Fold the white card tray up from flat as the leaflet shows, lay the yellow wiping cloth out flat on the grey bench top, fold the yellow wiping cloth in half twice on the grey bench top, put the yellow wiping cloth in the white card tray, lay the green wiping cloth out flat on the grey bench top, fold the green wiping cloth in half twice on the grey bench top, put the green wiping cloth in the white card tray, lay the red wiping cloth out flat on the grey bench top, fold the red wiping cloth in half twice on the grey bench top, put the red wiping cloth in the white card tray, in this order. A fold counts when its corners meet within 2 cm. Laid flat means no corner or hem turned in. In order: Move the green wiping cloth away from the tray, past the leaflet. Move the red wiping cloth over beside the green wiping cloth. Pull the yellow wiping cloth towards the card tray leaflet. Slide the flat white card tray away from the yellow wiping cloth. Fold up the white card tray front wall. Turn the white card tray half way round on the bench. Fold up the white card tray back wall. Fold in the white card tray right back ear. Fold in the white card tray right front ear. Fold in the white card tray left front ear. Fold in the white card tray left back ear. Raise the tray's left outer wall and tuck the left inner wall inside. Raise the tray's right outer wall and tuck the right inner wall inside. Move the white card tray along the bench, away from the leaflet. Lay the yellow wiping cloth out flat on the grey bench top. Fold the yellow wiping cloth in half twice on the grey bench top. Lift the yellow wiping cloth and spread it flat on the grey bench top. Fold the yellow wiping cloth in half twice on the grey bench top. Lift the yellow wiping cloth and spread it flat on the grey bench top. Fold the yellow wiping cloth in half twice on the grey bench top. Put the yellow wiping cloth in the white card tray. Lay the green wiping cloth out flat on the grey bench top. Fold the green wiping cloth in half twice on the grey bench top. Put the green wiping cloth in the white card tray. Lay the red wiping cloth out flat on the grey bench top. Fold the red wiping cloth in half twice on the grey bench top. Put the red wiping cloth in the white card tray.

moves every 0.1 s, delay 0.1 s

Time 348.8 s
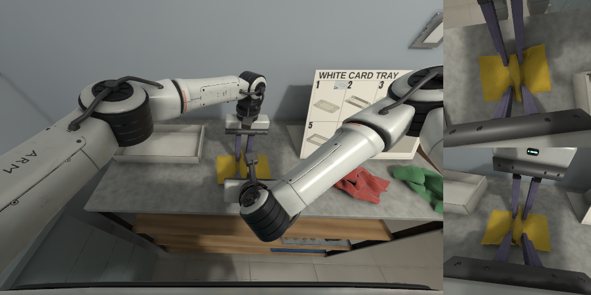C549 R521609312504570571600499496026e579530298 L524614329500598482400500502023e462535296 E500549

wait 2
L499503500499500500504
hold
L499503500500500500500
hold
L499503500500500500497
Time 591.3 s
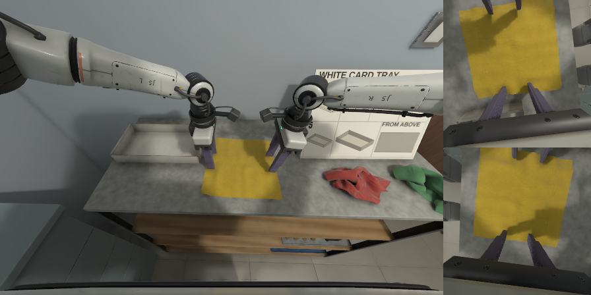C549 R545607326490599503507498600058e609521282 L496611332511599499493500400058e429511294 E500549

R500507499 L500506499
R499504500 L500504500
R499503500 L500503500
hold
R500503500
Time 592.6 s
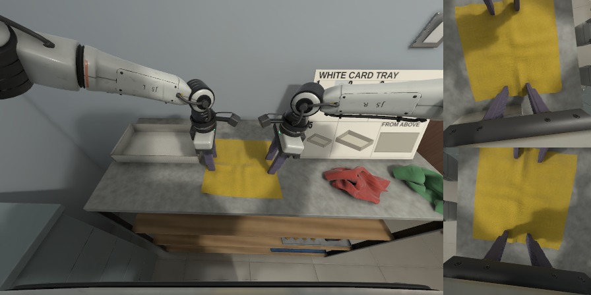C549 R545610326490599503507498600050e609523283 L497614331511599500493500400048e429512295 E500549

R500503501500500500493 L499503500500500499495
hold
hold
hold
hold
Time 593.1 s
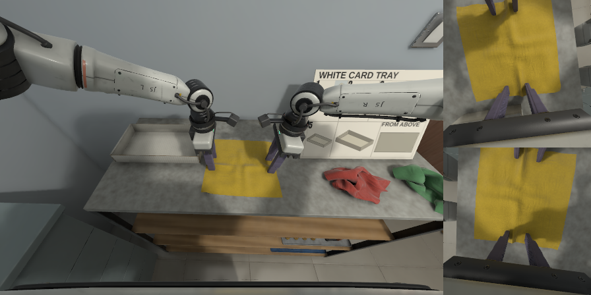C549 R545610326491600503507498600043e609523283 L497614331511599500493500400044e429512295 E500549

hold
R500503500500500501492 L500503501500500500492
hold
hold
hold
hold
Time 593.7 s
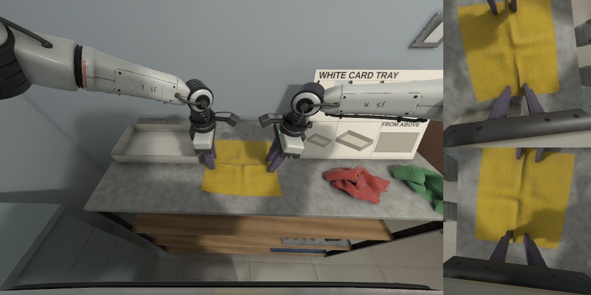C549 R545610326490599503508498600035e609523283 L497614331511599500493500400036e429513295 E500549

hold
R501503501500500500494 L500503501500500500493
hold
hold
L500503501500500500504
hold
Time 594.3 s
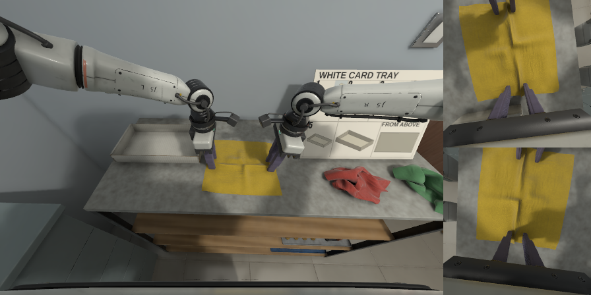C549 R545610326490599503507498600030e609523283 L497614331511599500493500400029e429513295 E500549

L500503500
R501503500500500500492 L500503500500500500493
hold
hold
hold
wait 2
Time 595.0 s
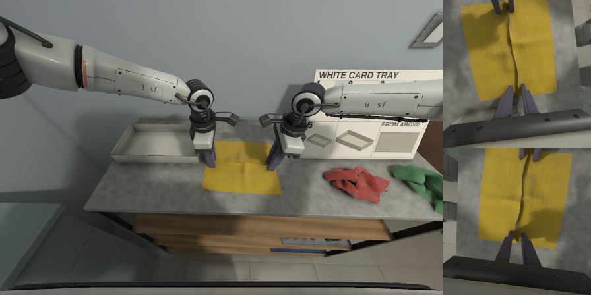C549 R545610326490599503507498600022e610523283 L497614331511599500493501400023e429512295 E500549

R501502501500500500493 L500503500500500500492
hold
hold
hold
R501502501500500500493 L500503501499500500494
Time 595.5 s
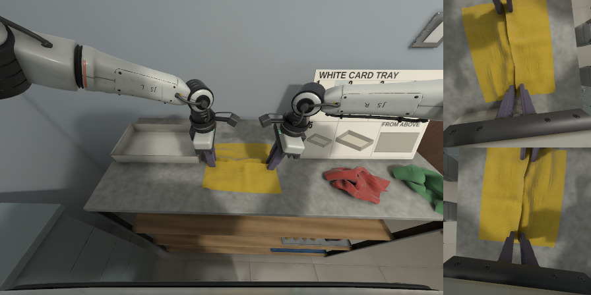C549 R545610326490599503508498600016e610523283 L497614331511599500493501400016e429512295 E500549

hold
L500502500500500500500
hold
R500501501500500500495 L500501500500500500495
R500499501 L500499500500500500495
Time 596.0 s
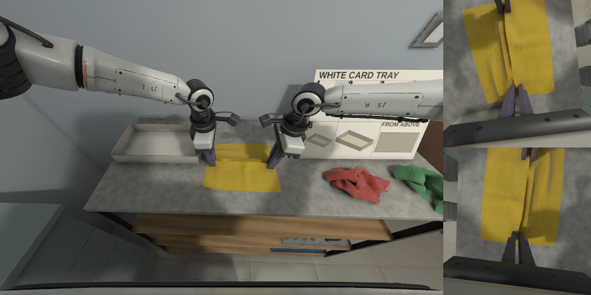C549 R545610326490599503508498600008e610523283 L497614331511599499493500400010e429512295 E500549

R500497501 L500497500
R499493500 L500494501
R499493500 L500494500
R500497500500500500490e497495501
hold
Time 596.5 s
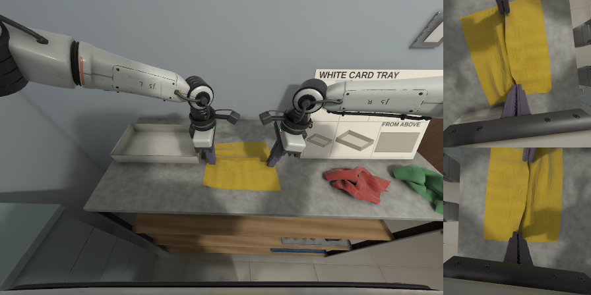C549 R545607326490599503508497600002e610522282 L497612331511599500493500400003e428511294 E500549

hold
hold
R500503500 L500503501
R500506500 L500506501
R501507500 L500507500
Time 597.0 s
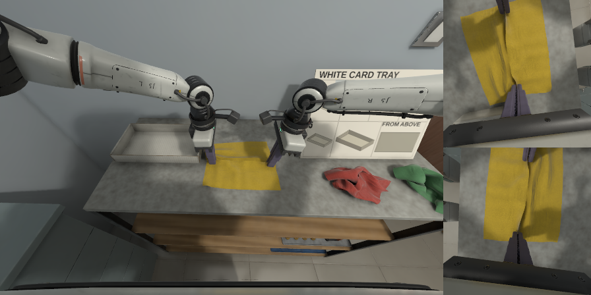C549 R545608326490599503507498600002e609521282 L497612331511599499493500400003e428511294 E500549

R500505500500500500514 L500506499500500500505e503500500
R500503500500500500505
R500501499500500500507 L499503500500500500507
R501502499
R501502499499500500495 L499503500499500500508
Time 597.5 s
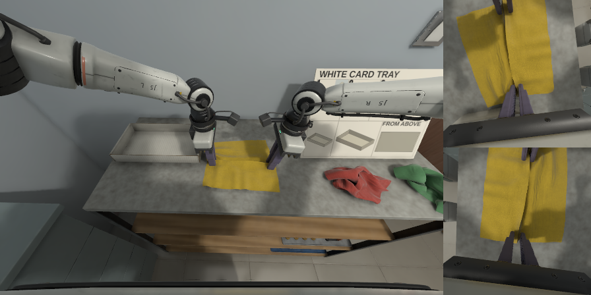C549 R545609326490599503507497600015e609521283 L497613331511599500493501400010e429511295 E500549

R500502499499500500507
R500502498500500500508 L499503499500500500508
hold
R500502498500500500505 L499503500500500500507
R500502498
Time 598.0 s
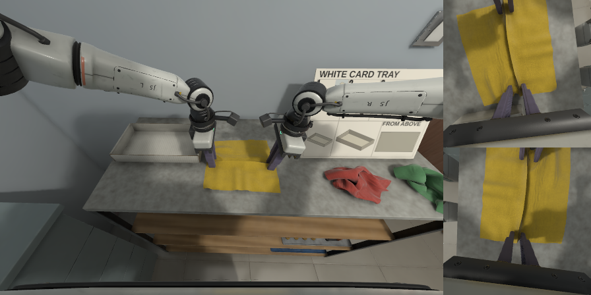C549 R545609325490599503508497600022e610521282 L497613331512599500493501400031e429511295 E500549

R500502497499500500504 L500503500499500500508
R500502497
R500502497500500500505 L500503500500500500508
R500502497
R500502498500500500505 L499502500500500500507
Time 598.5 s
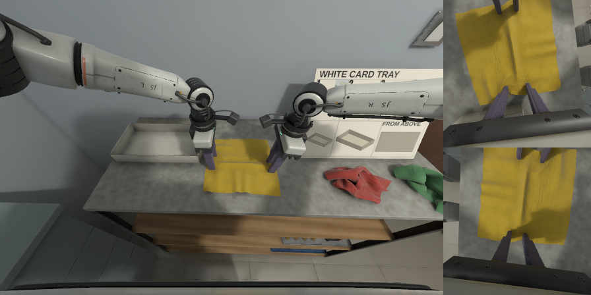C549 R545609324490599503508497600030e610521282 L497613331511599500493500400047e429512295 E500549

R500503498
R500503497499500500505 L500502500500500500508
R500503496
R501503496 L500502500
hold
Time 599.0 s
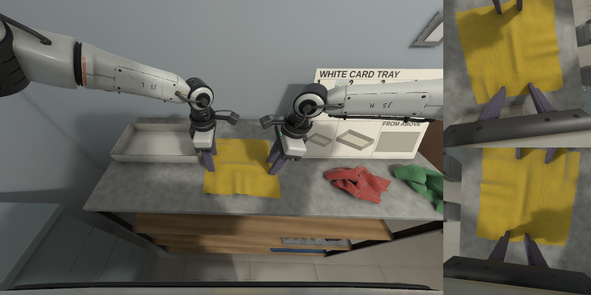C549 R545609323490599503508498600040e610521282 L497613332511599500493500400062e429512295 E500549

hold
hold
R500497499
R499493500500500500511
R498494504
R497498506500500500522
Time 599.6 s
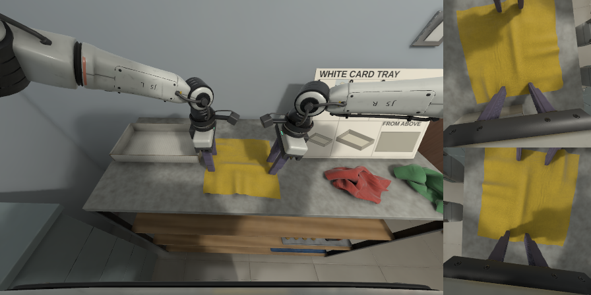C549 R545607323490599503508498600041e611521281 L497613332511599500493500400062e429512295 E500549

R497500507
R498500506
R499503504
R500505502
R500506501 L500503500
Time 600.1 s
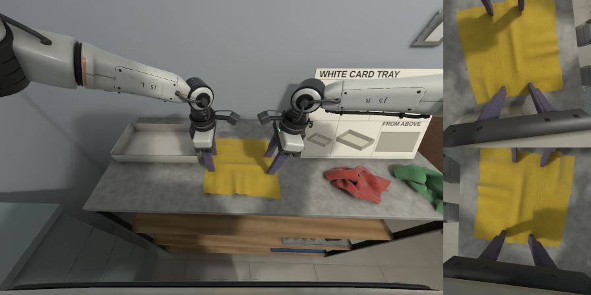C549 R544608326490599503508498600062e609521283 L497613332511599500493500400062e429512295 E500549

R500506501
R500505501
hold
hold
R500503500500500500492 L500503500500500500492
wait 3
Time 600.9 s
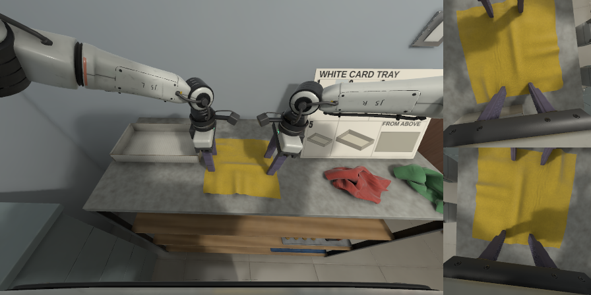C549 R544609326490599503508498600062e608522284 L497613332511599500493500400062e429512295 E500549

hold
hold
R500503500500500500494 L499503500500500500495
hold
R501503500500500500494 L500503500500500500493
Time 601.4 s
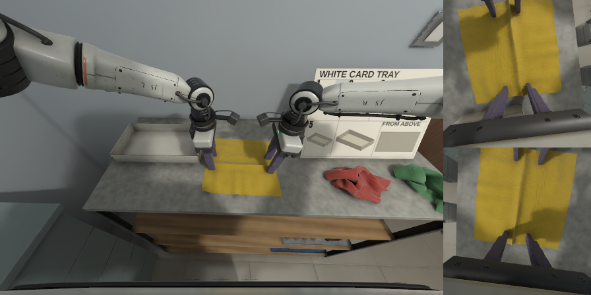C549 R544609326490599503508498600049e608522284 L497613332511599500493500400049e429512295 E500549

hold
hold
hold
R500503500500500500493 L499503500500500500494
hold
hold
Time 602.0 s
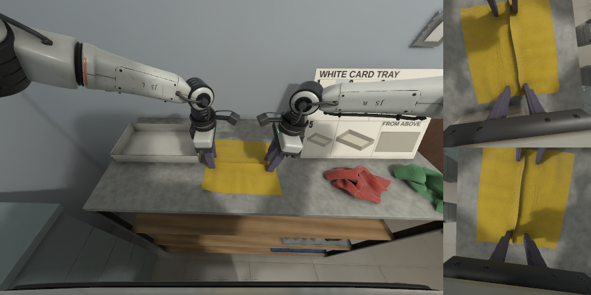C549 R544609326490599503508498600036e608522284 L497613332511599500493500400037e429512295 E500549

hold
hold
hold
R500503500500500500508 L500503500500500500507
hold
hold
hold
L499503500
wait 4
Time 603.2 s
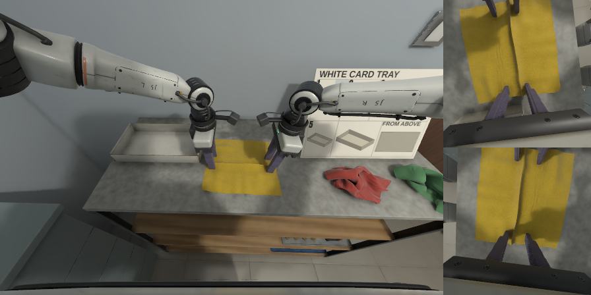C549 R544609326490599503508497600044e608522284 L497613332511599500493500400044e429512295 E500549

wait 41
R500503500499500500506 L499503500500500500506
hold
R500503499
hold
hold
hold
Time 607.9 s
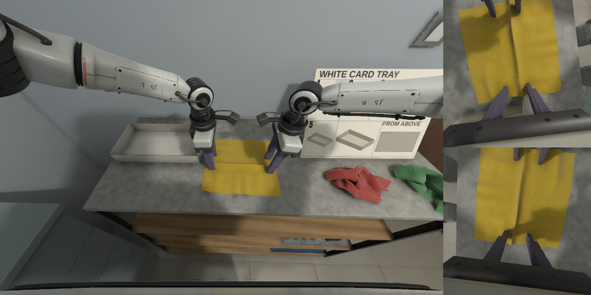C549 R544609326490599503508498600050e608522284 L497613332511599500493501400050e429512295 E500549

R500504499500500500506 L499503500500500500506
hold
hold
hold
R500504499500500500506 L499503499500500500506
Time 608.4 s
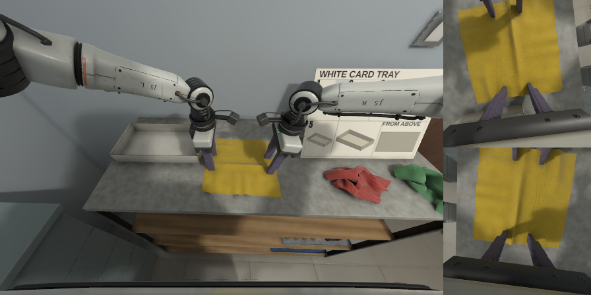C549 R544609326490599503508498600056e608522284 L497613332511599500493501400055e429512295 E500549

R501503499
hold
hold
R500501499500500500493 L499501500500500501493
R500497499 L499496500
R500494500500500500490 L500494501500500500490
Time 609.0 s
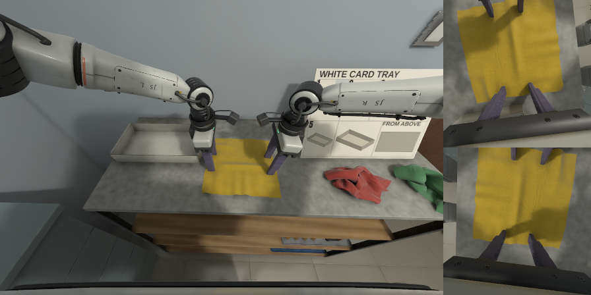C549 R544609326490599503508498600061e608522283 L496613332511599500493500400061e429512295 E500549

R500495501500500500486 L501495501500500499490
R500498501500500500482 L500498501500500500483
R500500501 L500500501
R500502501 L500502501
R500504500 L500504501
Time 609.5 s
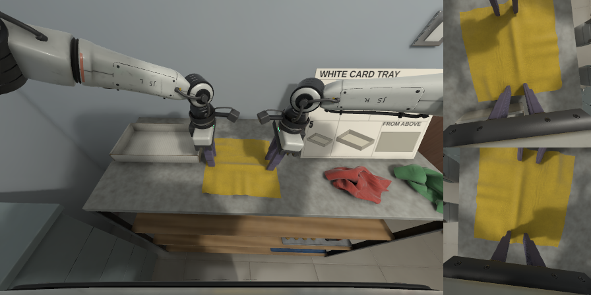C549 R544607326490599503508498600033e608521283 L496611332511599500493500400034e429511294 E500549

R500506500 L500506500
R500506500 L500507500
R500505500 L500506500
hold
hold
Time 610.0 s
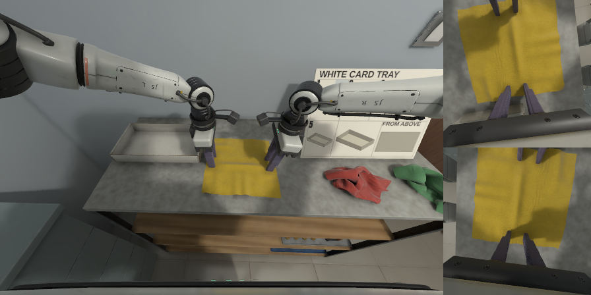C549 R544609326490599503508497600034e608522284 L496613333511599500493500400034e430512295 E500549

R500504499500500500493 L500504500500500500492
hold
hold
R500504500
L500504500
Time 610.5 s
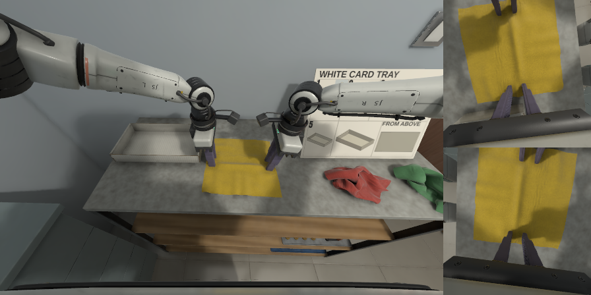C549 R544609326491599503508497600027e608522284 L496613333511599500493501400027e430512295 E500549

hold
R500504500500500501495 L500504500499500499495
hold
L500504500500500500500
hold
R500504500499500500494 L500504500500500500494
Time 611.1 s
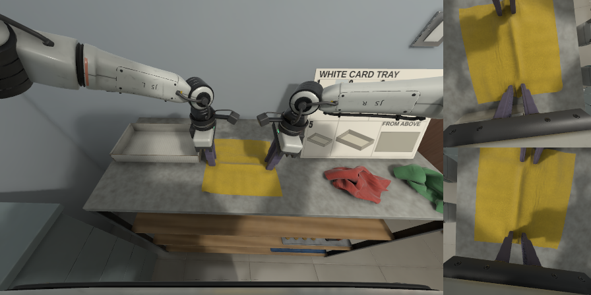C549 R544609326490599503508497600022e608522284 L497613332511599500493500400022e429512295 E500549

Re498498501
hold
hold
hold
R501504500500499500494 L500504500500500500494
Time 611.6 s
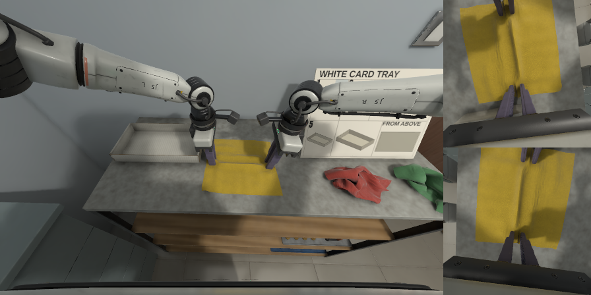C549 R544609326490599503508498600017e608521284 L497613332511599500493501400016e429512295 E500549

hold
hold
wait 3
R501503500500500500494 L500503500499500500495
R501501499500500500494 L500501500499500500495
R501500499500500500494 L500500500500500500495
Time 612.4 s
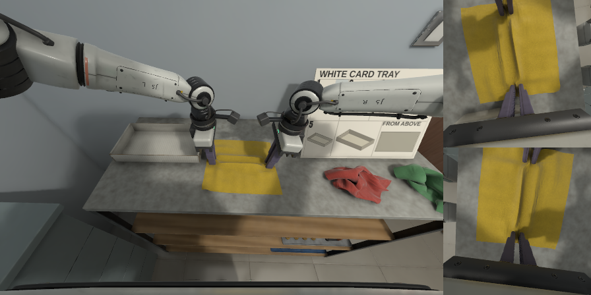C549 R544609326490599503507497600011e608521284 L497613332511599499493500400011e430512295 E500549

R501499500 L500499500
R500496500 L500496500500500500495
R500492500 L500492500
R500487500499500500500 L500487499500499499500
R500483499499499500500 L499483498499498499500
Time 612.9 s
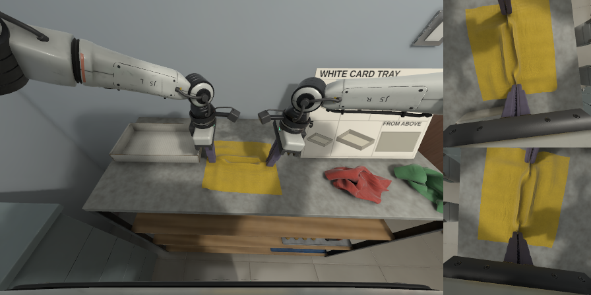C549 R544606326490599503507498600002e609520283 L497610332511599499493500400002e429511294 E500549

R500478498499498501500 L499479496499498499500
R501475498499498501500 L500477495499498500500
R501475498499498501500 L501475495499498500500e497484494
R501475498499498500500 L501476494499498499500
R501477497498498500500 L500477493498499499500
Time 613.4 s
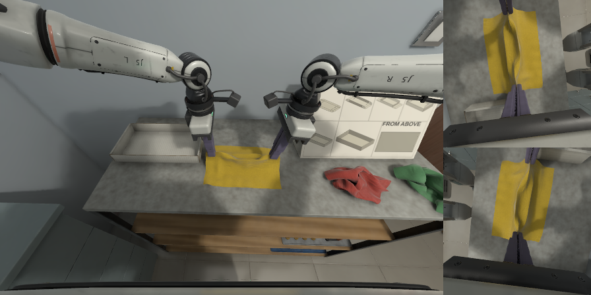C549 R544594325488599501504499600002e610517281 L496599330512599499497499400002e426505292 E500549

R499479495496499500500 L499478492497500500500
R499480493496500500500 L500479490496500501500
R499480491496500500500 L501479490496500501500
R500479490496500500500 L501480489496500500500
R500482491496500500500 L500482488496500500500
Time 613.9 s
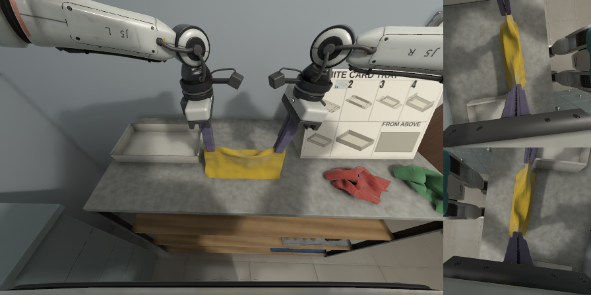C549 R544582322488599495503506600002e610512279 L497587325513599493498493400002e424500289 E500549

R500489494 L499489492497500500500
hold
hold
hold
hold
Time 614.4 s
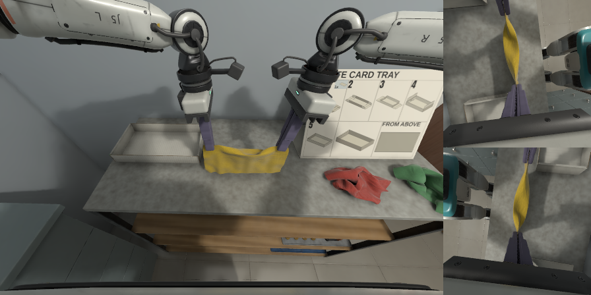C549 R544578320488599492503508600002e610511279 L496583322513599490498490401002e424499288 E500549

hold
hold
hold
hold
hold
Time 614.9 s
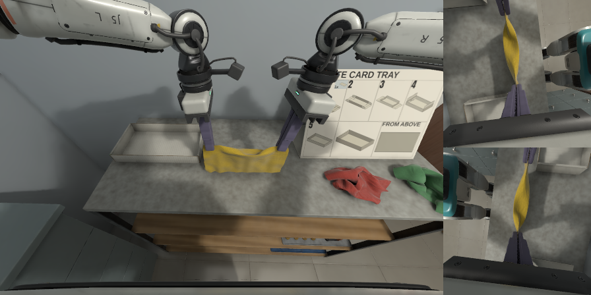C549 R544579320488599492503508600002e610511279 L496583322513599490498490401002e424499288 E500549

hold
hold
hold
hold
hold
hold
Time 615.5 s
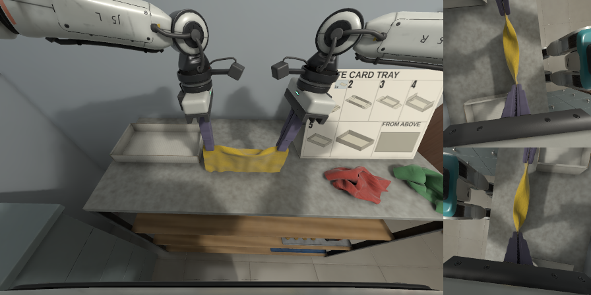C549 R544579320488599492503508600002e610511279 L496583322513599490498490401002e424499288 E500549

R501500498 L500500497
R502500495499500500500 L500500495
R503499494 L499499495499500500500
R503499494499500500500 L499499495
R503499494e503497496 L499499494
R503500495499500500500 L499499494499500500500
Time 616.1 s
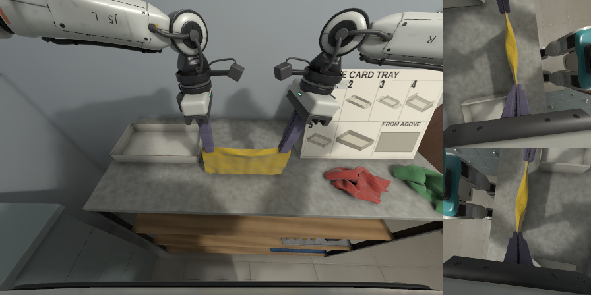C549 R546578317488599491503509600002e612511277 L496583320513599489498489401002e423498288 E500549

R502500497
L500500499
R500500500
hold
hold
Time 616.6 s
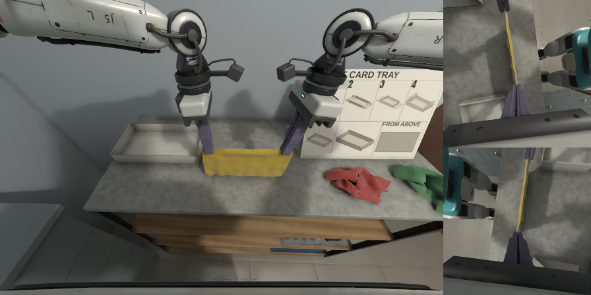C549 R546578316488599490503510599002e612510276 L496583318513598488497488401002e422498287 E500549

hold
hold
hold
hold
hold
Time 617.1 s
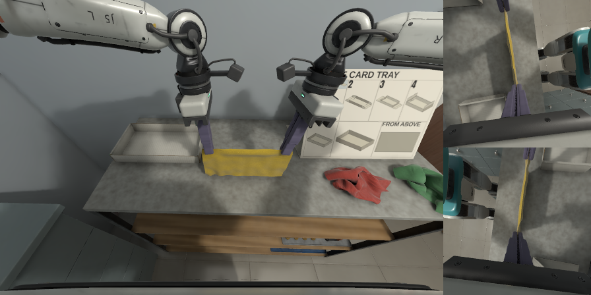C549 R546578316488599490503510599002e612510277 L496583318513599488498488401002e422498287 E500549

hold
hold
R500500497 L500500497
R501497484498500500500 L500497484498500500500e497493495
R501495469497500500500 L500494469497500500500
